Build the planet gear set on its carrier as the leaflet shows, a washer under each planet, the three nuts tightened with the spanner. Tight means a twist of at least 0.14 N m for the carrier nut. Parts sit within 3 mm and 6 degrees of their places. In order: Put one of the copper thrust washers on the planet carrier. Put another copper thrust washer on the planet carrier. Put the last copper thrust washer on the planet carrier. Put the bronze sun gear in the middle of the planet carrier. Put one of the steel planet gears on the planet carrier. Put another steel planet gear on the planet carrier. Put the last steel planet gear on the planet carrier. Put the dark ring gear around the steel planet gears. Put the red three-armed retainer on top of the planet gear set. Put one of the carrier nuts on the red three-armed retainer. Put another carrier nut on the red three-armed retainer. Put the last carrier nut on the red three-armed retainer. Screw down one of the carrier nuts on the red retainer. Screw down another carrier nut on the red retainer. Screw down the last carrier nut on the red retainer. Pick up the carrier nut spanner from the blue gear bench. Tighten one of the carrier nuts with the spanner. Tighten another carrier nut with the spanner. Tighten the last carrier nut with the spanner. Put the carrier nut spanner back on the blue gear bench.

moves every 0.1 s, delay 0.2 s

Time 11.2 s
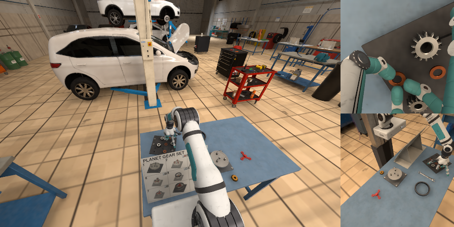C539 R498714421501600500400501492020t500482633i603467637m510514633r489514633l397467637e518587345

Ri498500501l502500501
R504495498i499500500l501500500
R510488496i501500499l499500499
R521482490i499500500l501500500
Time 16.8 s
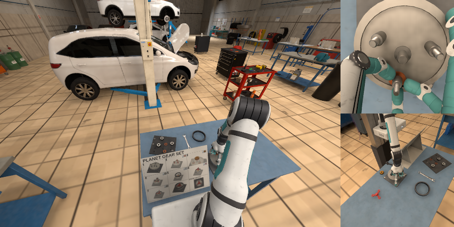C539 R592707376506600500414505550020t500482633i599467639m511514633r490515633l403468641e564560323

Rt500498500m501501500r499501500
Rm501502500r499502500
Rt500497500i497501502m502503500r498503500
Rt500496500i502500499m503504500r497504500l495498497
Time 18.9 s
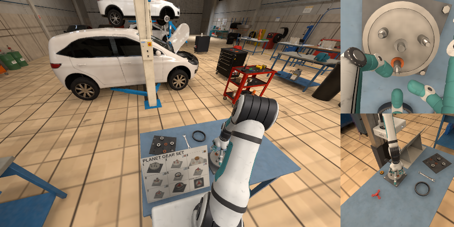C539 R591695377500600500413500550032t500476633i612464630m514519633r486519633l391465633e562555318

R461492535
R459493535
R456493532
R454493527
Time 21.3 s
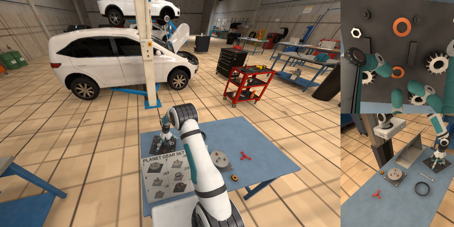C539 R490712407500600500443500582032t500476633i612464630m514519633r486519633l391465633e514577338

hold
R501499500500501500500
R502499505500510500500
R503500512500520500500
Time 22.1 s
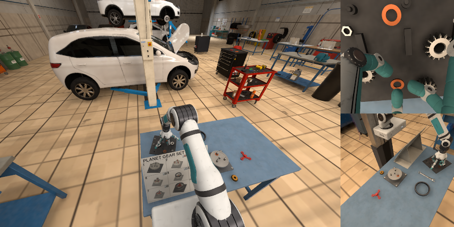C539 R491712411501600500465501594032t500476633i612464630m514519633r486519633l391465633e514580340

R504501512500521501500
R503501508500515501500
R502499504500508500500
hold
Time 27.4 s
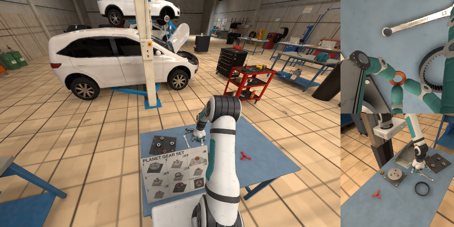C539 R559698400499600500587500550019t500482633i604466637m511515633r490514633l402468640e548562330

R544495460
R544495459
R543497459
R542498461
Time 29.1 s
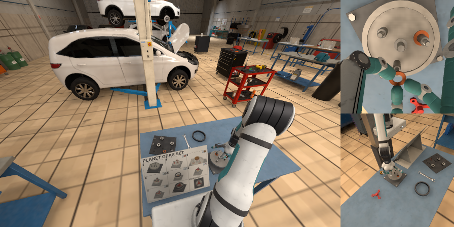C539 R603697365500600500587500550019t500482633i604466637m511515633r490514633l402468640e568554313

R500506498
R500513498
R500514499
R500510499
R499505499
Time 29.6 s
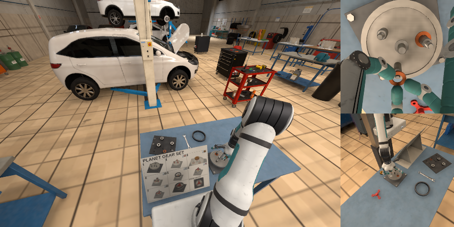C539 R603700364500600500587500550019t500482633i604466637m511515633r490514633l402468640e569555314

hold
hold
hold
R500500499
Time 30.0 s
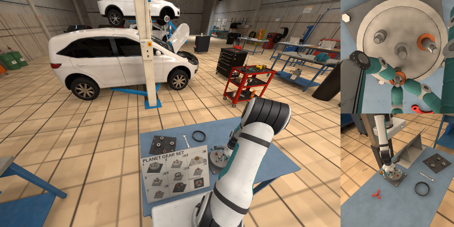C539 R603703364500600500587500550019t500482633i604466637m511515633r490514633l402468640e570557316

R500502499
R500503499
R500503499
hold
hold
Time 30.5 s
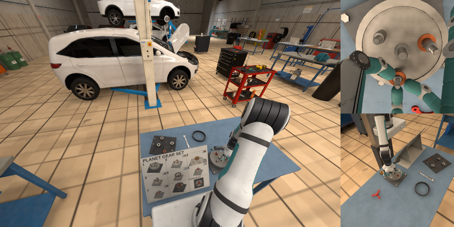C539 R603704364500600500587500550019t500482633i604466637m511515633r490514633l402468640e571557316

hold
R499502499t500504497l501501501
R500505499
R500506499
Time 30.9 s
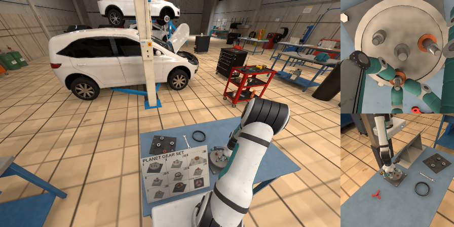C539 R603705364500600500587500550019t500482633i604466637m511515633r490514633l402468640e571558317

R500504499t500503498m498497498r501499499
R500502499t500501500m499499500r500499500
Rt500499500m500501500r499500500
Rr499501500
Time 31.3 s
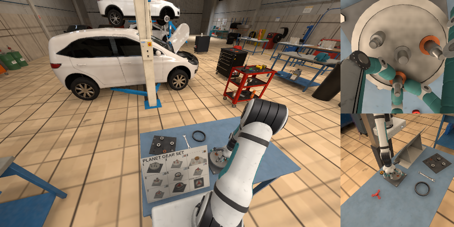C539 R603707364500600499587500550019t500482633i604466637m511515633r490514633l403469641e572559318

Rt500499500m501501500
Rt500497500i503499498m502503500r498503500l495498496
Rt500495500i505498495m503504500r497505500l490497493
Rl488496491
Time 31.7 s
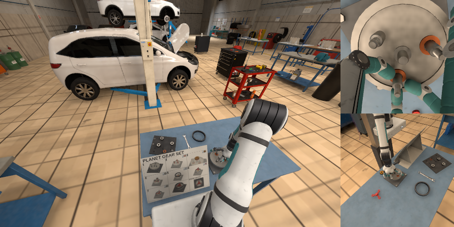C539 R603707364500600500587500550022t500481633i604466637m511515633r489515633l403468641e572559318

Ri507498494l490497493
Ri506498494l494498495
R500498499i507498494l497499497
R499491499i503499497m500500499
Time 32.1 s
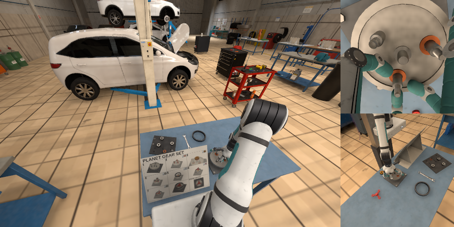C539 R603707364500600500587500550031t500476633i608465633m514519633r486519633l389464631e572559318

R499483499l496499496
R499479499l496499496
R499480499
R499484499
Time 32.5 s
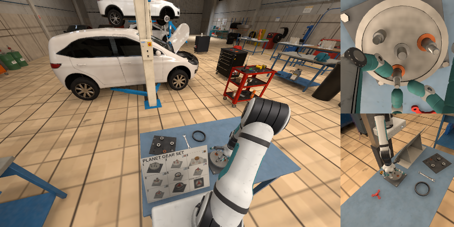C539 R603702364500600500587500550031t500476633i612463629m514519632r486519633l391465632e571557316

R500489499
hold
hold
hold
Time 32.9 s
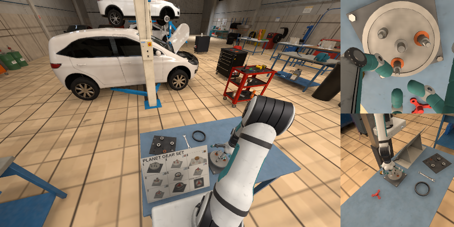C539 R603697365500600500587500550031t500476633i612463629m514519632r486519633l391465633e568553312

R494493504
R487488510500498500500
R474492519500490500500
R463500527500482500500
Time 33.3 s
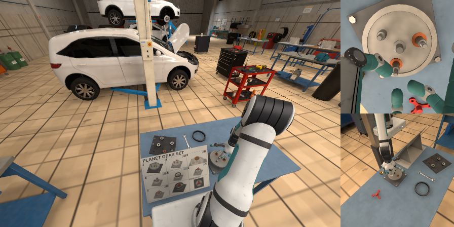C539 R601695366500600500587500550031t500476633i612463629m514519632r486519633l391465633e567553312

R456505531500479500500
R453506531500479500500
R450504528501479501500
R447501524501480501500
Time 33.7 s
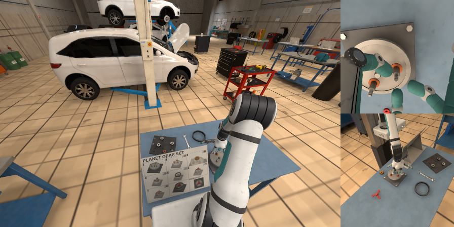C539 R583696380501600499568500573031t500476633i612463629m514519632r486519633l391465633e558555319

R444500518501480501500
R442500515500480500500
R443499513500480500500
R443499512500480501500
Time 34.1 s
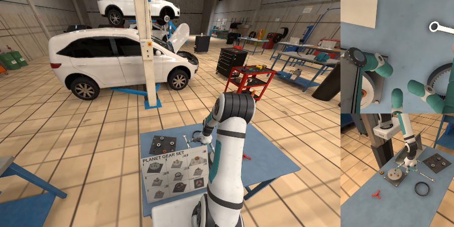C539 R561696388500600499546500589031t500476633i612463629m514519632r486519633l391465633e550556323

R444500511500481501500
R444501511501481501500
R444504507501480501500
R443508503500479501500
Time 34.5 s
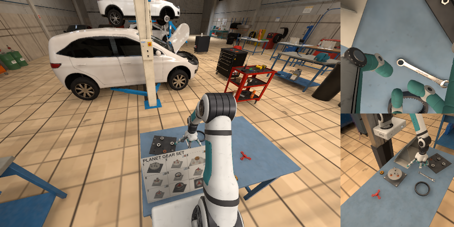C539 R536697394501600499517501599031t500476633i612463629m514519632r486519633l391465633e538557326

R443511498500479501500
R445513493500480501500
R447516488500479501500
R450518487500479501500
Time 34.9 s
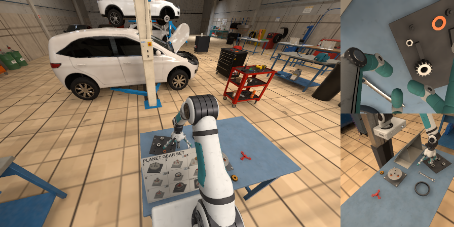C539 R511701395501600500485501599031t500476633i612463629m514519632r486519633l391465633e526561329

R460517488500485501500
R472515490500491501500
R486512494
R496509497
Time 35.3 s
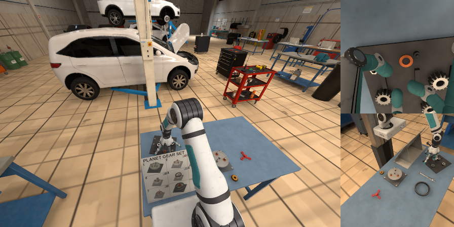C539 R490709389501600499459501591031t500476633i612463629m514519632r486519633l391465633e513567330

hold
hold
hold
hold
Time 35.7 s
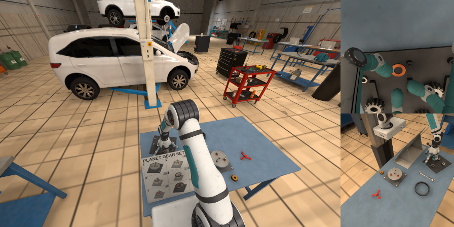C539 R488712389500600499458501591031t500476633i612463629m514519632r486519633l391465633e512568331

hold
R502499500
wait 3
R500506500501495500500
R499511501501492500500
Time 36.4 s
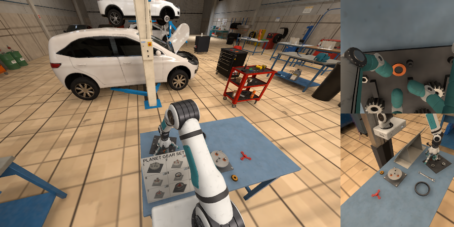C539 R488712389500600499458501591031t500476633i612463629m514519632r486519633l391465633e512568331

R499512501500494500500
R500510501500497500500
R501508499
R502505499
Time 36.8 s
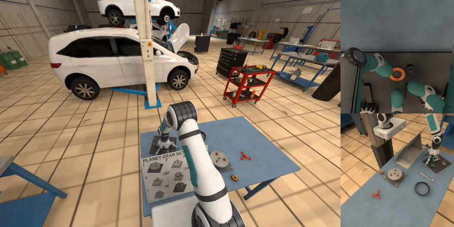C539 R488717390500600500451501587031t500476633i612463629m514519632r486519633l391465633e511572334

R502502499
hold
Rt500502499m499499500r501498499
Rt500506499m497496500r503496499
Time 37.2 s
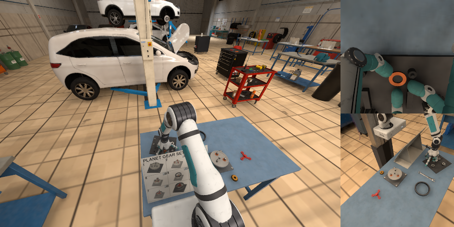C539 R488719390500600500451500587031t500476633i612463629m514519632r486519633l391465633e511573334

Rt500505500r503496500
Rt500504500m497496500r503496500
Rt500504500m497496500r503496500
Rt500505500m497496500r503496500
Rt500501499m500499499r501499499
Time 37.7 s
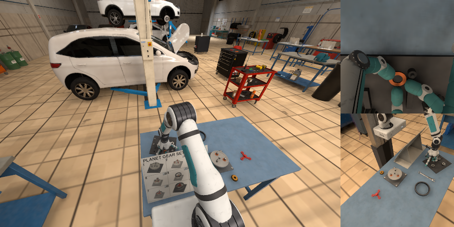C539 R488719390500600500451500587021t500482633i612463629m511515632r489515633l391465633e511573334

R501496499t500503497i497501503m498498497r502498497l498499498
R500492499i494502505l501500501
R500488499i494502505l502500502
R501489499i494502505l503501502
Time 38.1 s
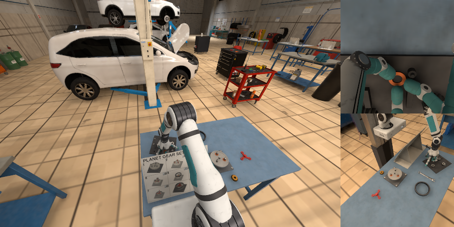C539 R488718389500600500451500587020t500482633i611464631m511515633r489514633l391465633e511572333

R502493499i494502505
Ri494502505l503501502
Ri496501503l505502503
Ri499500500l506502504
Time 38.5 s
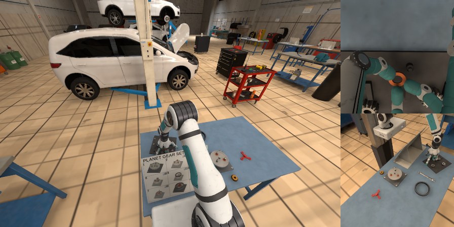C539 R488714389500600500451500587020t500482633i605466636m511515633r489514633l395466636e511570332

R502498500
R506492505i500501500l503501502
R512486512i497501502
R524485524
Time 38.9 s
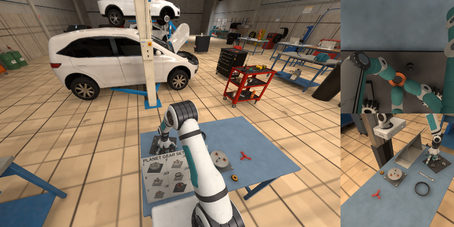C539 R488714389500600500451500587020t500482633i601467639m511515633r489514633l400468639e512570332

R535488535500499500500
R541490542
R542490544500499500500
R542491543
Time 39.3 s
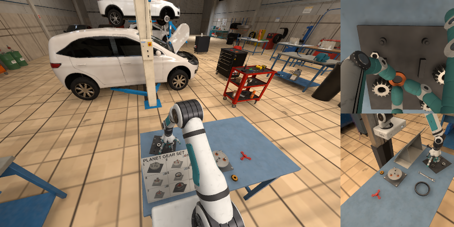C539 R498709400500600500450500587020t500482633i598468640m511515633r489514633l402468640e518570335

R543492541501499500500
R549494535501499500500
R555494527
R559495513500499499500
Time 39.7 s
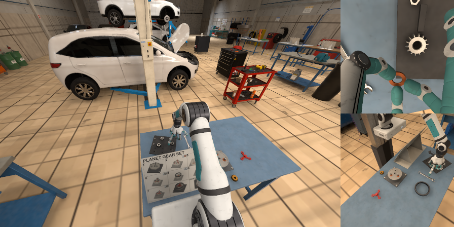C539 R516705419500600499449500586020t500482633i598468640m511515633r489514633l402468640e527577341

R560497500
R560499489501499500500
R560499483501499500500
R559498479
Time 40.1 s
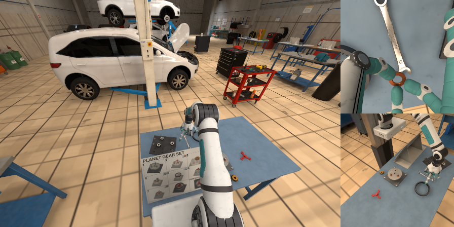C539 R544704425500600499447501585020t500482633i598468640m511515633r489514633l402468640e543579343

R557497476500499499500
R549495467
R539493458500499500500
R528491449500499500500
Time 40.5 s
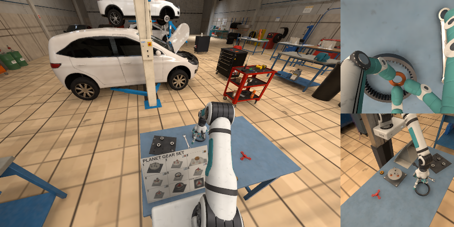C539 R566703417500600500446500584020t500482633i598468640m511515633r489514633l402468640e552575340

R520489443
R514488442499499499500
R512489442499498499500
R511490441
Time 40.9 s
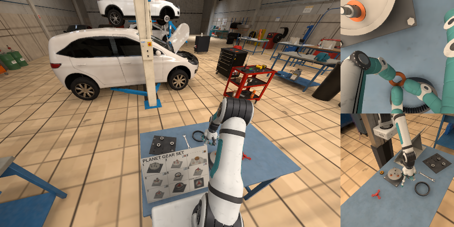C539 R580700396500600501445499584020t500482633i598468640m511515633r489515633l402468640e558563329

R511490442
R510493451500499500500
R507497463
R504503480
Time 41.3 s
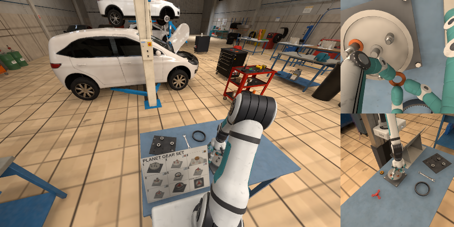C539 R585696371500600500444500583020t500482633i598468640m511515633r489515633l402468640e560552315

R501507493
R500506499499500500500
hold
hold
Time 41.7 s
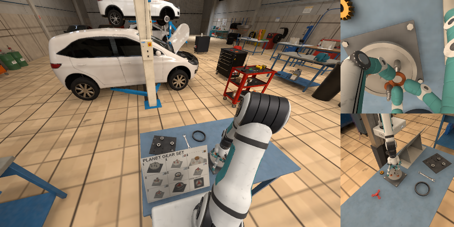C539 R587697361500600500443500582020t500482633i598468640m511515633r489515633l402468640e561550311

hold
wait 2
R499499499
hold
hold
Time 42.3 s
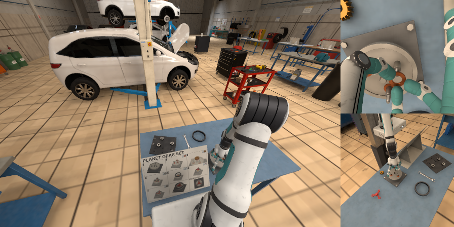C539 R587697361500600500443500582020t500482633i598468640m511515633r489515633l402468640e561550311

hold
R501506498
R501512498
R501512499
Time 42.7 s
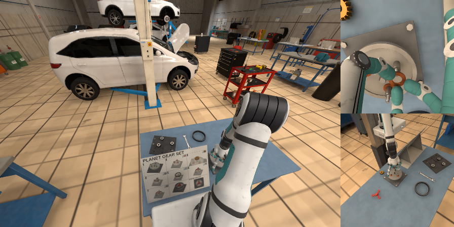C539 R587698361500600500443500582020t500482633i598468640m511515633r489515633l402468640e561550312

R501509499
R500505499
hold
hold
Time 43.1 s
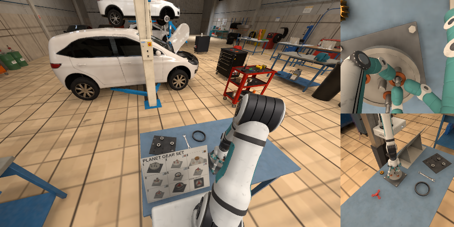C539 R587703361500600500443500582020t500482633i598468640m511515633r489515633l402468640e563553314

R500499498
hold
hold
R499500499
R499501500
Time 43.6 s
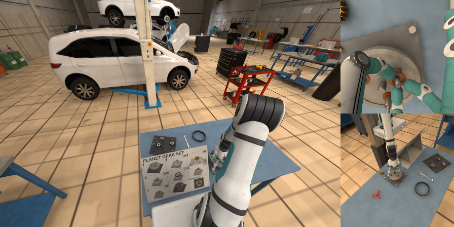C539 R587703361500600500443500582020t500482633i598468640m511515633r489515633l402468640e563553314

R499502500
R500502499
hold
R500500499
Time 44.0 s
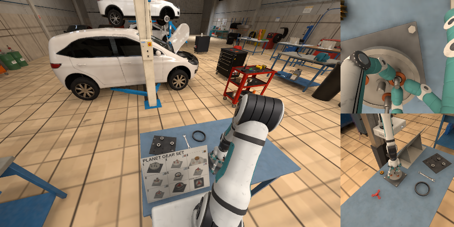C539 R587704361500600500443500582020t500482633i598468640m511515633r489515633l402468640e563553315

hold
Rt500503497m499498499r501498499
hold
R500502499
R500506498
